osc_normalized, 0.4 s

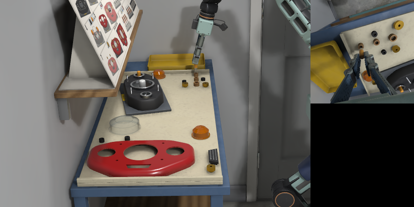R 510 -396 93, 26 0 -97, 0 100 0, 13. Base. Camera 524 1719 809, 7 -91 -40, -100 -6 -5

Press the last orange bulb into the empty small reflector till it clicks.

[0.157, 0.267, 0.152, 0.000, 0.000, 0.000, 0.90, 0.000, 0.000, 0.000]
